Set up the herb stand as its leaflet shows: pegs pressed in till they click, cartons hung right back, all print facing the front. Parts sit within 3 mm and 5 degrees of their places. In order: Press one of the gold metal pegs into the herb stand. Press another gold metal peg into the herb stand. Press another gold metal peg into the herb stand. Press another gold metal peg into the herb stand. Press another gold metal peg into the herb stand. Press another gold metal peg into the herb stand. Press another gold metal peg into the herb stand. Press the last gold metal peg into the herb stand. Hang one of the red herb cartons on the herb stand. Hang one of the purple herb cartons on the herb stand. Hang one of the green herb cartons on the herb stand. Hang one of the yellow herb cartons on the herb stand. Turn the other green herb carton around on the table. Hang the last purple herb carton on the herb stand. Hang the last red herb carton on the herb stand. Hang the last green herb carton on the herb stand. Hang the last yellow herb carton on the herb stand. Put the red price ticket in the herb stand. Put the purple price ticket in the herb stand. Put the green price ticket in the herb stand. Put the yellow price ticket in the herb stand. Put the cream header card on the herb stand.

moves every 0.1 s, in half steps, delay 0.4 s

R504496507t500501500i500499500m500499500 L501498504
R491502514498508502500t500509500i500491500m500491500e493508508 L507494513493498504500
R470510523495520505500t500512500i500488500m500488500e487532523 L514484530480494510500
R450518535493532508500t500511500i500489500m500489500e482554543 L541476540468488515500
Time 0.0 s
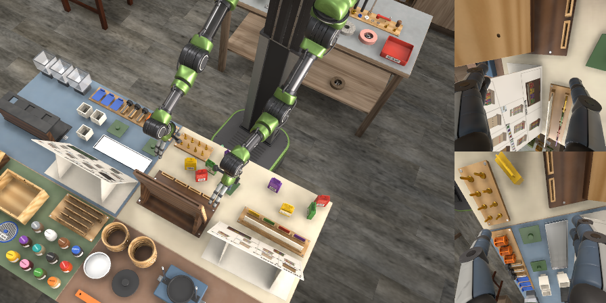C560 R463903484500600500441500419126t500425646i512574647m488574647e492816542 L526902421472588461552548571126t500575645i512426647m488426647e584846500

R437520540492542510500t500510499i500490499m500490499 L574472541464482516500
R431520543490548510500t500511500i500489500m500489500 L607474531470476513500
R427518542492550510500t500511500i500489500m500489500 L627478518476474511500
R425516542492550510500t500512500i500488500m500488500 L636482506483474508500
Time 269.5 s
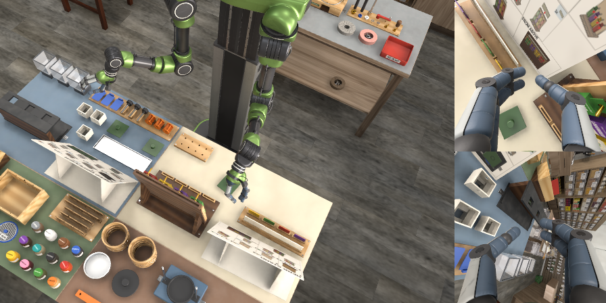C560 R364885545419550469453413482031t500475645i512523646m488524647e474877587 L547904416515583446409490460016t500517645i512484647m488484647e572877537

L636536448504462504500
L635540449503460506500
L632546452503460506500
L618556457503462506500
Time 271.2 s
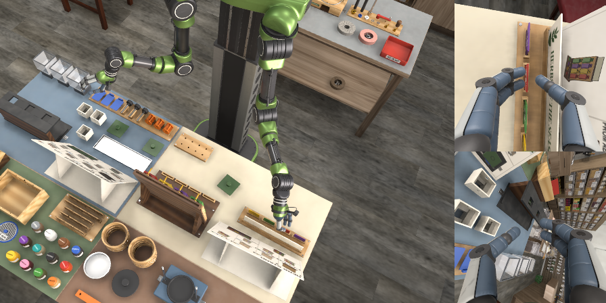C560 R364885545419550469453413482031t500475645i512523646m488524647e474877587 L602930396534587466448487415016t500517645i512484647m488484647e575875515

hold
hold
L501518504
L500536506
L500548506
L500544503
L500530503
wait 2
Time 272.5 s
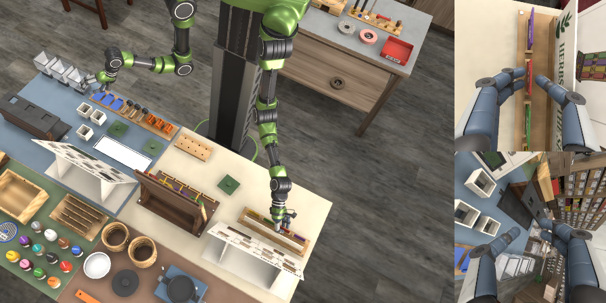C560 R364885545419550469453413482031t500475645i512523646m488524647e474877587 L601938397535587466448487415016t500517645i512484647m488484647e575875514

Lt500494500i500505500m500505500
Lt500495500i500506500m500505500
Lt500495500i500505500m500505500
Lt500497498i500503498m500503498
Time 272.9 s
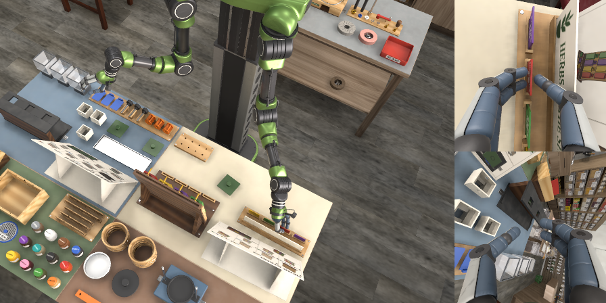C560 R364885545419550469453413482031t500475645i512523646m488524647e474877587 L601939397534587466448487415009t500514646i512488647m488488647e575875514

L501496501t500492496i500506497m500506497
L501476501t500487493i500509495m500509495
L500454503m500510496
L491432508494504506500i500510495
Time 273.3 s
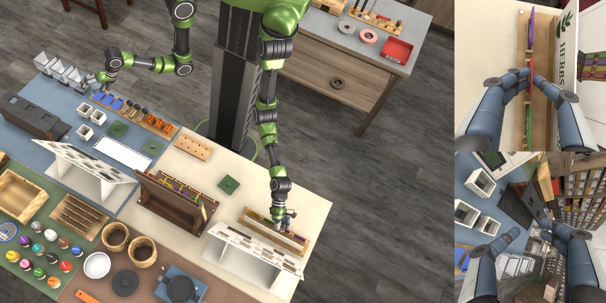C560 R364885545419550469453413482031t500475645i512523646m488524647e474877587 L601938397534587466448487415000t500510646i512492648m488492647e575875514

L481420518489508511500m500510496
L457416536481514518500
L434418553474518522500i500510496
L410434568471522525500
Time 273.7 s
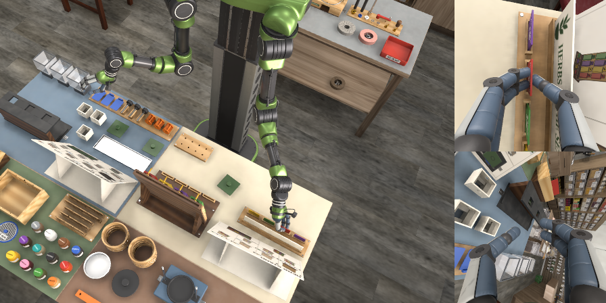C560 R364885545419550469453413482031t500475645i512523646m488524647e474877587 L601936397534587466448487415000t500508645i512493646m488493646e575875514

L395452578471522528500
L385472579471520528500
L378484578471518528500
L372492572470516527500
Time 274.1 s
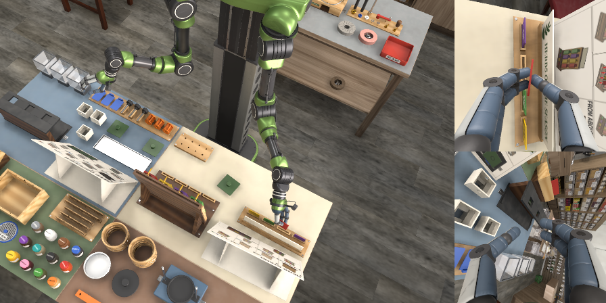C560 R364885545419550469453413482031t500475645i512523646m488524647e474877587 L596923400526586457445476420000t500508645i512493646m488493647e573876523

L371498568471516525500
L369504561474516525500
L368508557479518524500
L368516551483520522500
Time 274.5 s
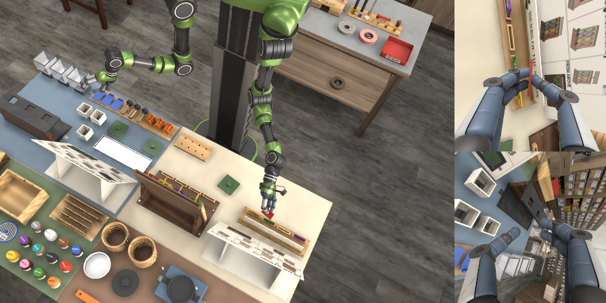C560 R364885545419550469453413482031t500475645i512523646m488524647e474877587 L578917412508581441441456432000t500508645i512493647m488493647e570876541

L369524547487522521500
L369534541493522521500
L370540538498522521500
L370544538503520520500
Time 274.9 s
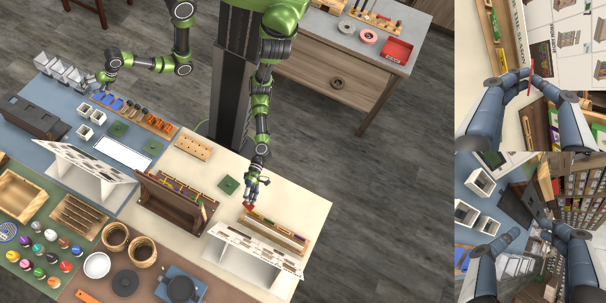C560 R364885545419550469453413482031t500475645i512523646m488524647e474877587 L556917421492571430442440445000t500508645i512493647m488493647e571874555

L368544543507518516500
L368536548513514507500
L368524551517512500500
L367508555520510492500t500489495m500511495
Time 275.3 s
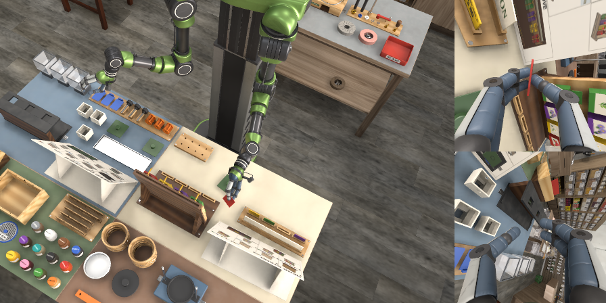C560 R364885545419550469453413482031t500475645i512523646m488524647e474877587 L534921427477565428444431455000t500508645i512493647m488493647e576874556

L364498558523506486500
L362488559524500479500
L364486561526492475500
L372490561529484472500
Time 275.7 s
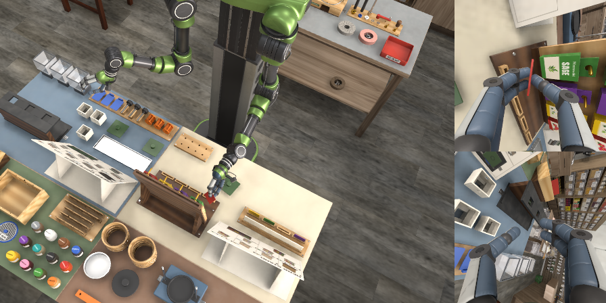C560 R364885545419550469453413482031t500475645i512523646m488524647e474877587 L513927433467567434444430456000t500508645i512493647m488493647e580875550

L385494560530480471500
L402500554531476469500
L417502550531474469500
L430504546530472468500
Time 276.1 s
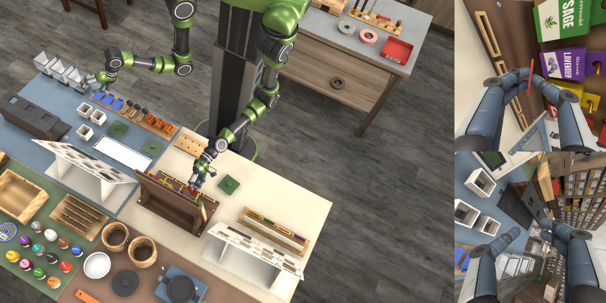C560 R364885545419550469453413482031t500475645i512523646m488524647e474877587 L492927441474578443438441448000t500508645i512493647m488493647e579876541

L440504545530472468500
L447502543530472468500
L454500542530474468500
L460494542530474468500
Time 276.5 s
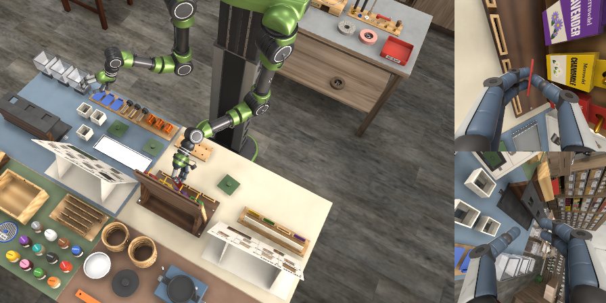C560 R363885545419550469453413482031t500475645i512523646m488524647e474877587 L475927450494589455437461433000t500508645i512493647m488493647e564876530

L469494539530476468500
L477506534524480473500t500490496i500511495
L486520522516486482500
L493524513509492489500
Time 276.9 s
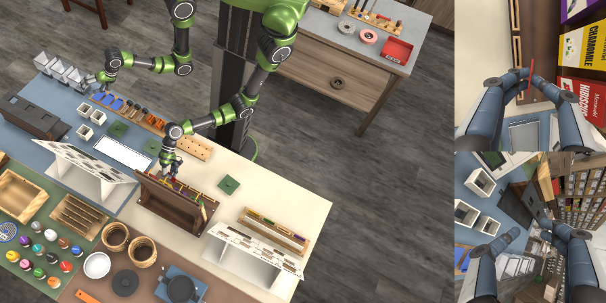C560 R363885545419550469453414482031t500475645i512523646m488524647e474877587 L466928457515594470444484419000t500508645i512493647m488493647e546873523

hold
L501508501
hold
hold
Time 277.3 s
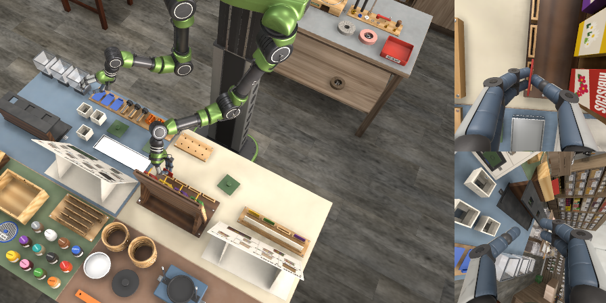C560 R363885545419550469453414482031t500475645i512523646m488524647e474877587 L462929462532594486453504412000t500508645i512493647m488493647e532867518

hold
hold
hold
hold
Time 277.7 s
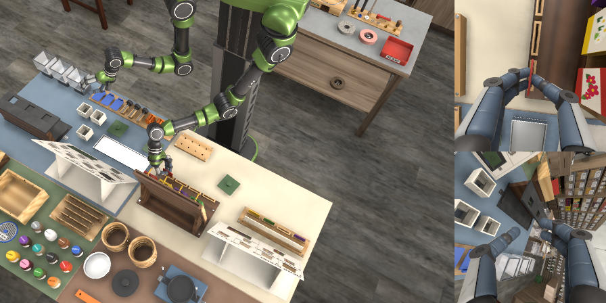C560 R363885545419550469453413482031t500475645i512523646m488524647e474877587 L461931463535593489454506411000t500508645i512493647m488493647e529865517

L506498500
hold
hold
L503498500
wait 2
L501500499503500500500
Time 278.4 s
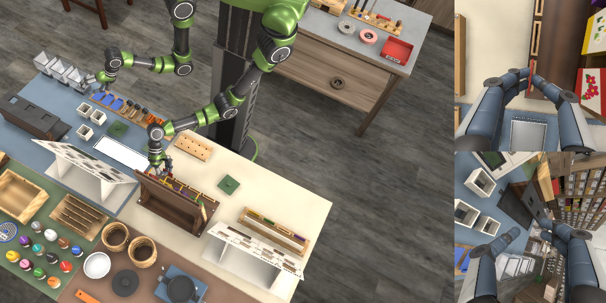C560 R363885545419550469453413482031t500475645i512523646m488524647e474877587 L461931463535593489454506411000t500508645i512493647m488493647e530866517

L500504497507498499500
L500508497509496497500
L500510497
L503512500
L504512499500500497500
L503512500496500493500
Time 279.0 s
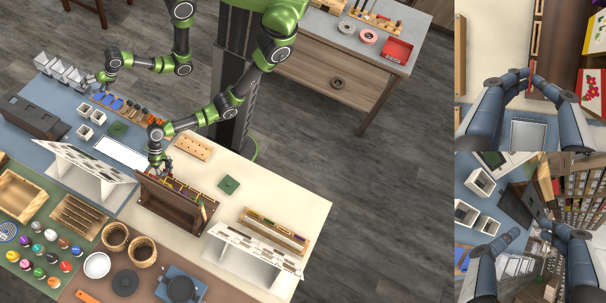C560 R363885545419550469453413482031t500475645i512523646m488524647e474877587 L461932463535593490455508411000t500508645i512493647m488493647e529865517

L499510501493500487500
L496512504490500484500
L497512506492500486500
L497512506493500490500
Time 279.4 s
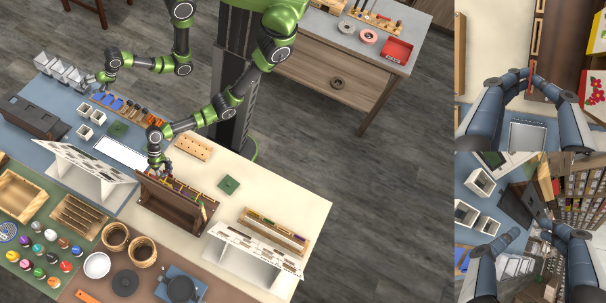C560 R363885545419550469453413482031t500475645i512523646m488524647e474877587 L461934462537593493456510411000t500508645i512493647m488493647e527864515

L500512503
L501510501
hold
L501502501500500500500
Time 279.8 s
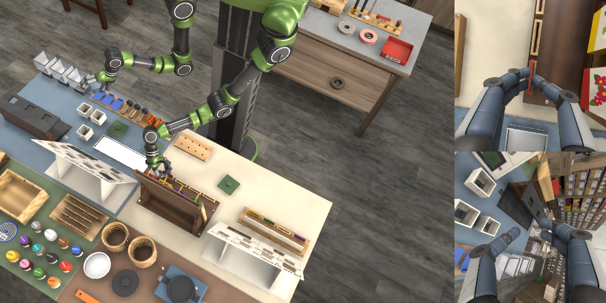C560 R363885545419550469453414482031t500475645i512523646m488524647e474877587 L461936463544589489457510410000t500508645i512493647m488493647e522861515

hold
hold
L503498500
Lt500493497i500509496m500509496
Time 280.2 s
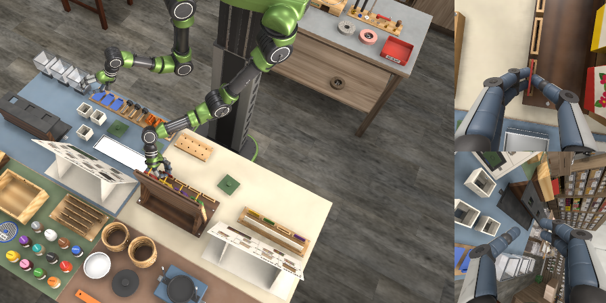C560 R363885545419550469453413482031t500475645i512523646m488524647e474877587 L460937463545588488457510410000t500508645i512493647m488493647e520859514

Lt500498499i500503499m500503499
Lt500501500i500499500m500499500
Lt500502500i500498500m500498500
Lt500503500i500497500m500497500
Lt500504500i500496500m500496500
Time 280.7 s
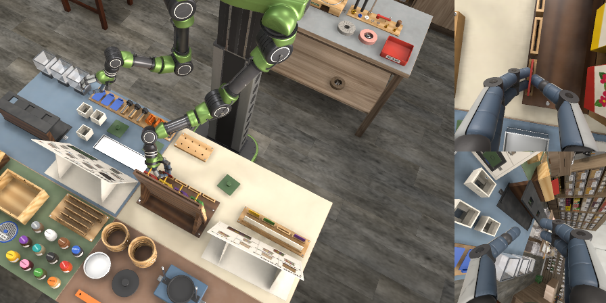C560 R363885545419550469453413482031t500475645i512523646m488524647e474877587 L460937463545588488457510410000t500508645i512493647m488493647e520859514

Lt500506500i500493500m500493500
hold
hold
hold
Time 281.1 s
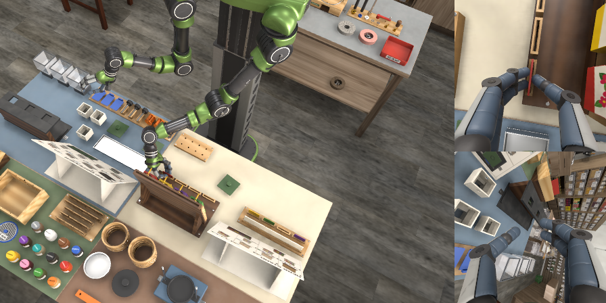C560 R363885545419550469453413482031t500475645i512523646m488524647e474877587 L460937463545588488457510410004t500511645i512491647m488490647e520859514

L501496501
L501482501
L504464501
L516442499494500500500
L535430493490500501500
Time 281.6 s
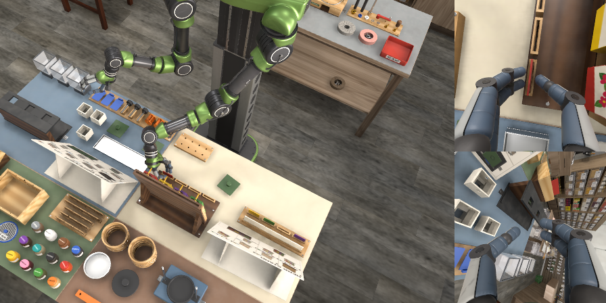C560 R363885545419550469453413482031t500475645i512523646m488524647e474877587 L460937463545588488457510410016t500517645i512484647m488484647e520859514

L571436481480500503500
L605450467473498507500
L631470453465496507500
L642486445462494507500
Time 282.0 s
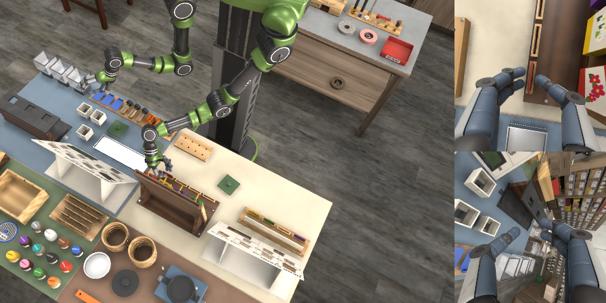C560 R363885545419550469453414482031t500475645i512523646m488524647e474877587 L461932463545588487457509410016t500517645i512484647m488484647e522861515

L645496439462494504500
L643502435463494502500
L641504432466496502500
L641504432469498503500
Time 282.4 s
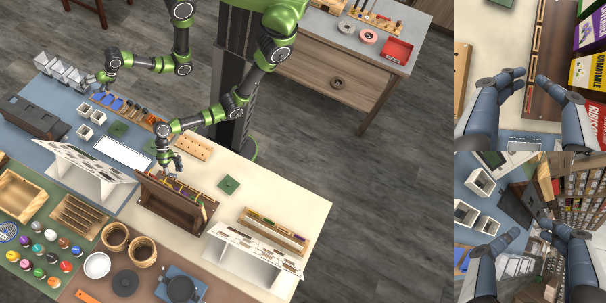C560 R363885545419550469453413482031t500475645i512523646m488524647e474877587 L476924457542587475458494410016t500517645i512484647m488484647e537869520

L639502431469500505500
L641496432470502507500
L639492433470502510500
L639488433470500510500
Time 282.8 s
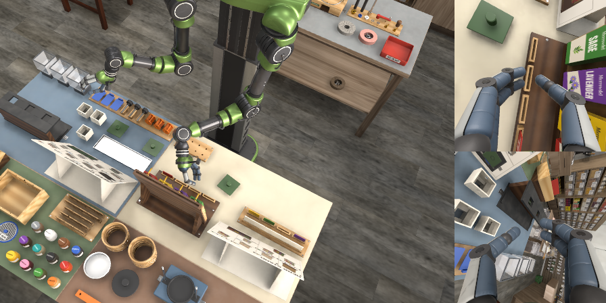C560 R363885545419550469453413482031t500475645i512523646m488524647e474877587 L498924447542582460461476411016t500517645i512484647m488484647e556875526

L638486435469498511500
L639486436467496510500
L639488436466494508500
L639492433466494505500
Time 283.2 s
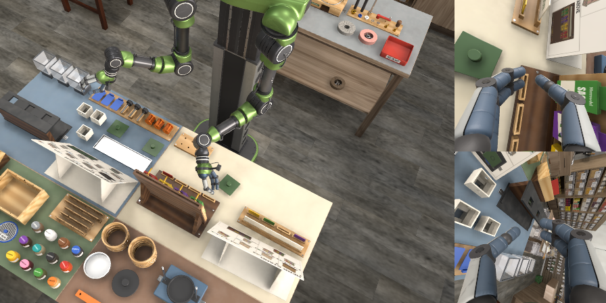C560 R364885545419550469453413482031t500475645i512523646m488524647e474877587 L520924436538576447462461416016t500517645i512484647m488484647e570877533

L638498432467494504500
L635504429472494503500
L632508426480496503500
L631508422487498504500
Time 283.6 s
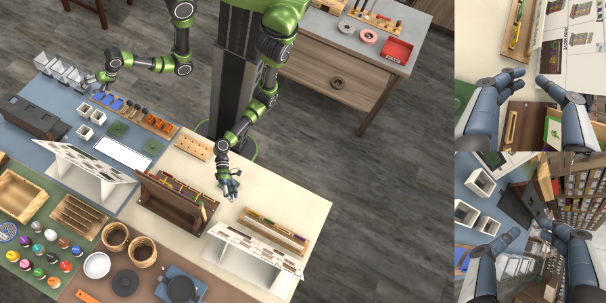C560 R364885545419550469453413482031t500475645i512523646m488524647e474877587 L542922425536568436466445423016t500517645i512484647m488484647e578876542

L632506421499498507500
L637502422508500511500
L642498428518502516500
L644496432527504519500
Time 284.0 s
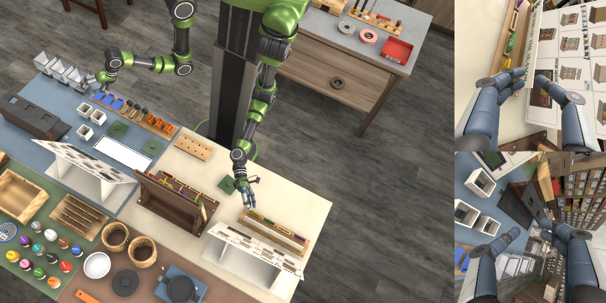C560 R364885545419550469453413482031t500475645i512523646m488524647e474877587 L563922414537559428469434431016t500517645i512484647m488484647e576876545

L636496439535510522500
L626498443539516520500
L611502450542522520500
L594506456544524519500
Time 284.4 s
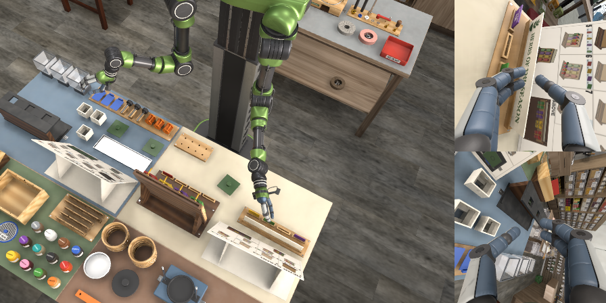C560 R364885545419550469453413482031t500475645i512523646m488524647e474877587 L584922402532564430473436428016t500517645i512484647m488484647e571877539

L577508461544526516500
L565508467544528513500
L557508472545528512500
L550506476545528512500
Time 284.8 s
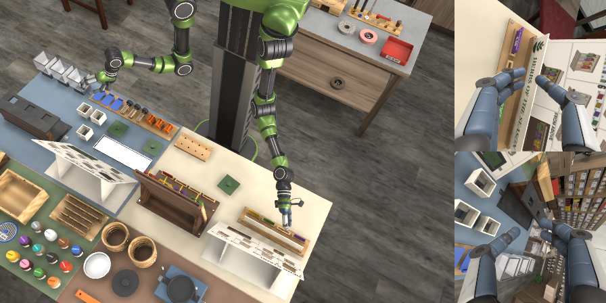C560 R364885545419550469453413482031t500475645i512523646m488524647e474877587 L603923393519580443473448419016t500517645i512484647m488484647e573876524

L543502481545526512500
L537502486547524510500
L528512492538518507500
L520524497528512506500
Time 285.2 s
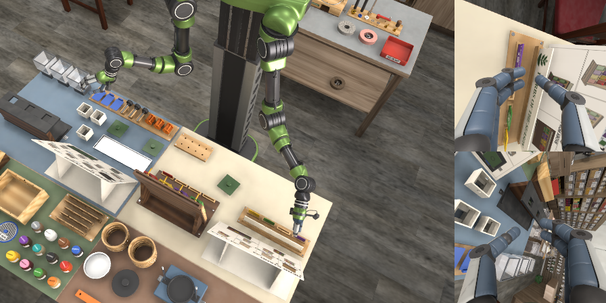C560 R364885545419550469453413482031t500475645i512523646m488524647e474877587 L614925388505592462464466413016t500517645i512484647m488484647e582872506

L511524500517508503500
L504516501
L501506501
L500502503500500500500
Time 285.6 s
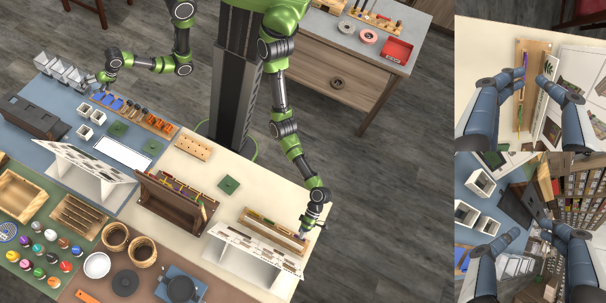C560 R364885544419550469453413482031t500475645i512523646m488524647e474877587 L619927386496599484454484412016t500517645i512484647m488484647e592863489

hold
hold
hold
hold
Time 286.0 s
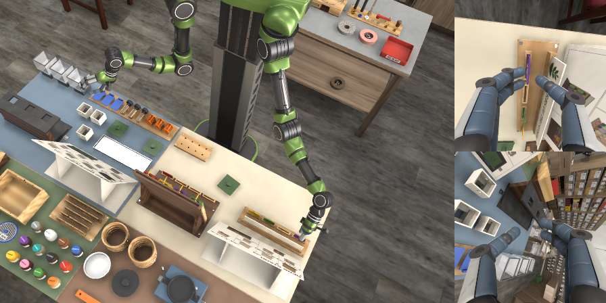C560 R364885545419550469453413482031t500475645i512523646m488524647e474877587 L620930386494599490452488413016t500517645i512484647m488484647e595859484

L497496503
hold
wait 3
L499516504
L497536506
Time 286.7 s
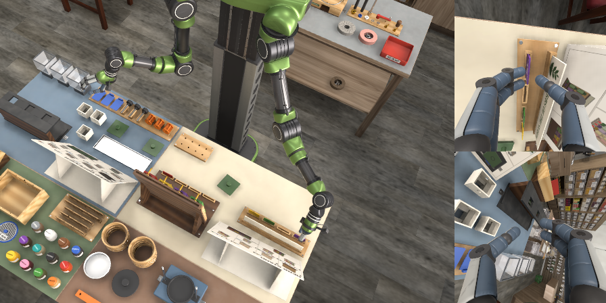C560 R364885545419550469453413482031t500475645i512523646m488524647e474877587 L620930386494599490452488413016t500517645i512484647m488484647e595859484

L497546506
L497542506499498499500
L499528504
hold
L500504503500500500500
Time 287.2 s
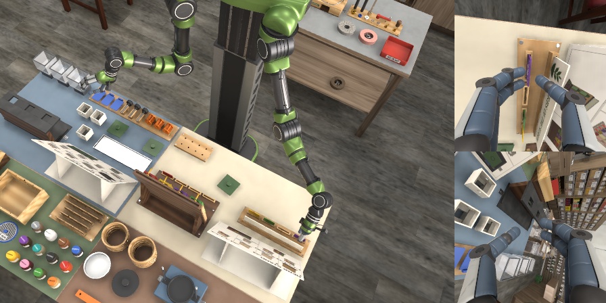C560 R364885545419550469453413482031t500475645i512523646m488524647e474877587 L620933387494599490452488413016t500517645i512484647m488484647e595859484

L499498501t500497501i500505500m500505500
Lt500496501i500506500m500506500
Lt500495500i500506500
Lt500494500i500506500m500506500
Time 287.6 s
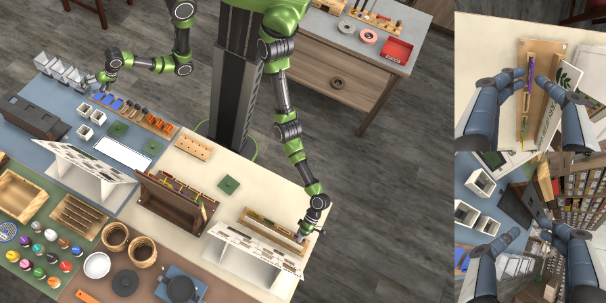C560 R364885544419550469453413482031t500475645i512523646m488524647e474877587 L620938387495599489453488413016t500517645i512484647m488484647e595858483

Lt500494500i500506500m500506500
Lt500494500i500506500m500506500
L500498503t500497498i500503498m500502498
Lt500493496i500506497m500506497
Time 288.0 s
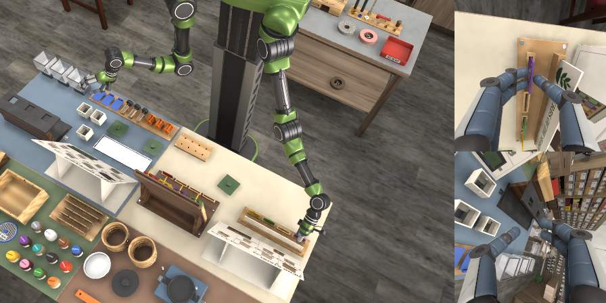C560 R364885545419550469453413482031t500475645i512523646m488524647e474877587 L620938387495599490453488413006t500512646i512490647m488489647e596858482

L500496503t500488493i500509495m500509495
L500478503i500510495
L501458504t500488494i500511495m500510495
L504438510m500510496
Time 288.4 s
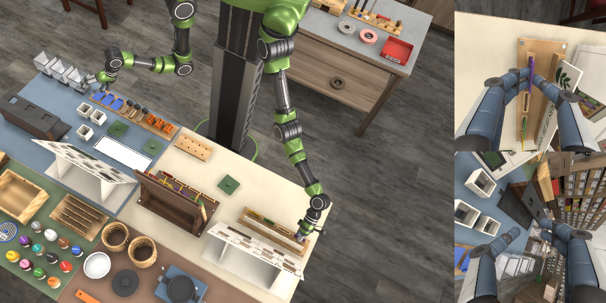C560 R364885545419550469453413482031t500475645i512523646m488524647e474877587 L620938387495599490453488413000t500510646i512493647m488492647e596858482

L508424520
L514412528t500489495
L519402537
L524394541
